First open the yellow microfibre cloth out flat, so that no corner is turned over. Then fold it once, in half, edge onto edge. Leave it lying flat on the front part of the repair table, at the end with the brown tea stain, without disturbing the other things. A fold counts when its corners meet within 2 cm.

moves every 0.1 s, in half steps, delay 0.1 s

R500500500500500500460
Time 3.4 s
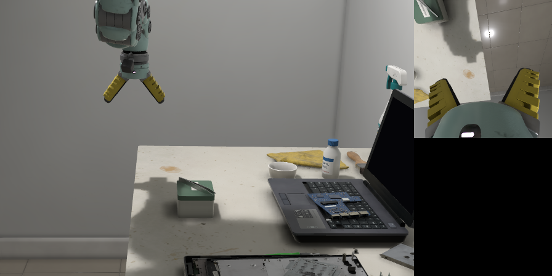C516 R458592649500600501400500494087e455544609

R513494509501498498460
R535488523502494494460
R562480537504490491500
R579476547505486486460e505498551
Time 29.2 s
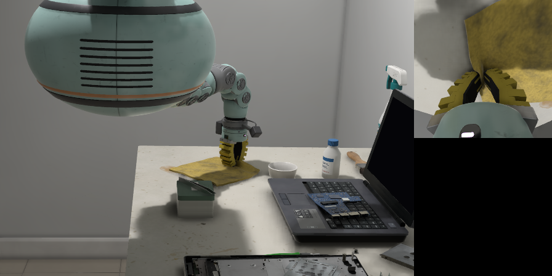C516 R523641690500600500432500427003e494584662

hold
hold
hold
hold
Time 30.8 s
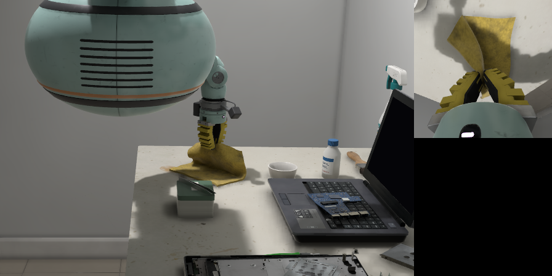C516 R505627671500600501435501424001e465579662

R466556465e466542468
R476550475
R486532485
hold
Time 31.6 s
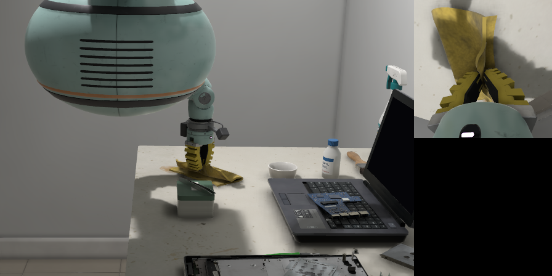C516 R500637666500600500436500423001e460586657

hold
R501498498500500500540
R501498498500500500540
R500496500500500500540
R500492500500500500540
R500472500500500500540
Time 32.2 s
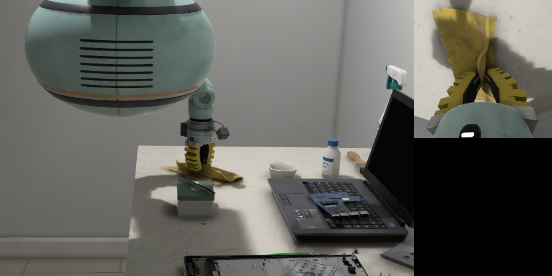C516 R500636666500600500436500423019e460585657

R503448502500500500535e503472517
R513432517e513456529
R525430533e526444539
R541440552e545444540
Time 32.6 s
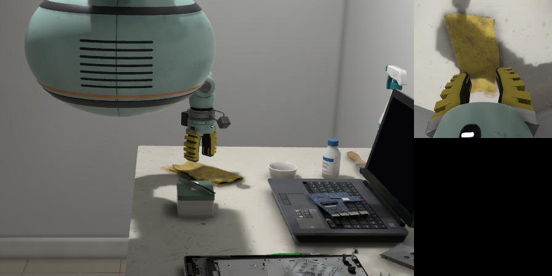C516 R500628666500600501436501423049e461581660

R554454566e560456533
R559470569500500497500e568470522
R550484561
R529494538
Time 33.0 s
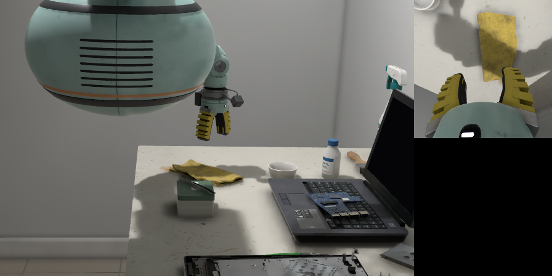C516 R511618680501600499436500423059e474571667

hold
hold
hold
hold
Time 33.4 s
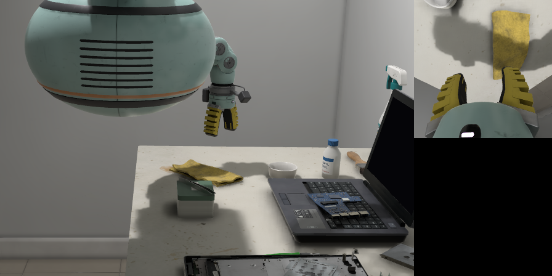C516 R514617683501600500436501423059e476571667

hold
R488502482
R478502462
R467500444
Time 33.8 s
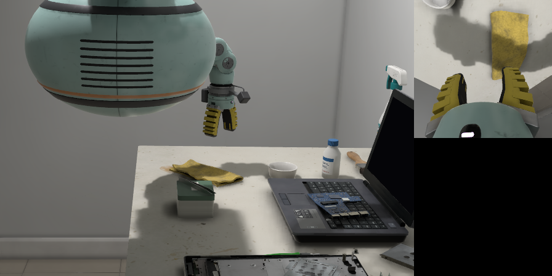C516 R512617680501600501436501423059e473571667

R462498436
R460496432
R460498432499500502500
R464500440
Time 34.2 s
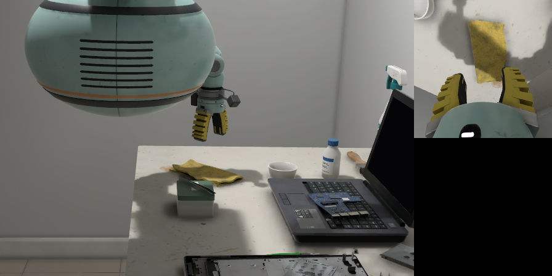C516 R505617668501600501436501423059e466571665

R472500450
R482500470
hold
hold
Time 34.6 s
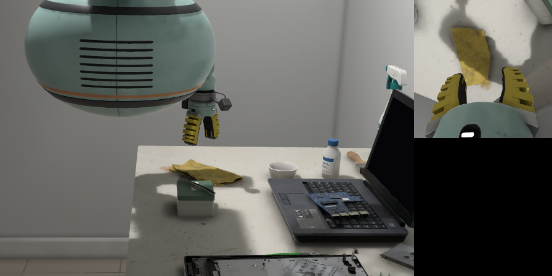C516 R500617660500600501436501423059e460571662

hold
hold
hold
hold
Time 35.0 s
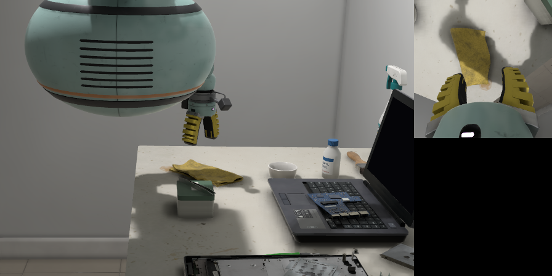C516 R500617660500600500436500423059e460571662

hold
hold
hold
hold
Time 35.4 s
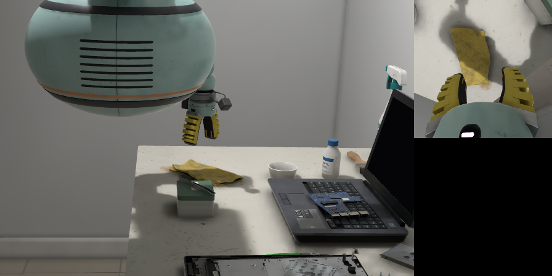C516 R500617660500600500436500423059e460571662

done
